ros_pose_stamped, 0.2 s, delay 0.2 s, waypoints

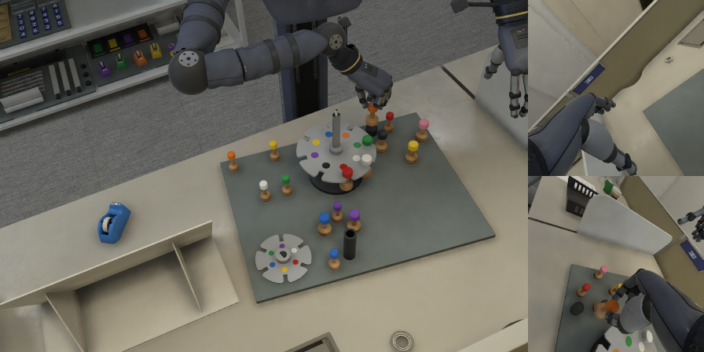R 375 60 153, 0 0 -100, 44 90 0, 10, tips 15 29 124, 15 63 126, 7 45 63, -10 42 56, -22 42 51. L 571 250 303, 0 0 -100, -100 0 0, 96, tips 15 12 123, 21 -106 124, 4 -106 125, -13 -107 122, -28 -104 102. Camera 1249 -313 1045, -63 6 -77, 21 97 -10
right_pose: {position: {x: 0.3750, y: 0.0605, z: 0.1526}, orientation: {x: 0.225, y: 0.974, z: 0.002, w: 0.001}}
right_gripper: {position: 0.0100}
right_thumb: {thumb_x: 0.0151, thumb_y: 0.0287, thumb_z: 0.1243}
right_index: {index_x: 0.0153, index_y: 0.0629, index_z: 0.1256}
right_middle: {middle_x: 0.0067, middle_y: 0.0446, middle_z: 0.0630}
right_ring: {ring_x: -0.0104, ring_y: 0.0420, ring_z: 0.0562}
right_little: {little_x: -0.0220, little_y: 0.0421, little_z: 0.0508}
left_pose: {position: {x: 0.5707, y: 0.2498, z: 0.3034}, orientation: {x: 0.707, y: -0.707, z: 0.000, w: 0.000}}
left_gripper: {position: 0.0960}
left_thumb: {thumb_x: 0.0150, thumb_y: 0.0120, thumb_z: 0.1231}
left_index: {index_x: 0.0211, index_y: -0.1057, index_z: 0.1242}
left_middle: {middle_x: 0.0040, middle_y: -0.1062, middle_z: 0.1253}
left_ring: {ring_x: -0.0125, ring_y: -0.1069, ring_z: 0.1215}
left_little: {little_x: -0.0281, little_y: -0.1044, little_z: 0.1022}

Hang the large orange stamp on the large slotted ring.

right_pose: {position: {x: 0.3650, y: 0.0192, z: 0.1217}, orientation: {x: 0.197, y: 0.980, z: -0.001, w: 0.000}}
right_gripper: {position: 0.0000}
right_thumb: {thumb_x: 0.0161, thumb_y: 0.0438, thumb_z: 0.1204}
right_index: {index_x: 0.0177, index_y: 0.0492, index_z: 0.1210}
right_middle: {middle_x: 0.0067, middle_y: 0.0441, middle_z: 0.0637}
right_ring: {ring_x: -0.0102, ring_y: 0.0418, ring_z: 0.0565}
right_little: {little_x: -0.0215, little_y: 0.0417, little_z: 0.0510}
left_pose: {position: {x: 0.5706, y: 0.2500, z: 0.3030}, orientation: {x: 0.707, y: -0.707, z: 0.000, w: 0.000}}
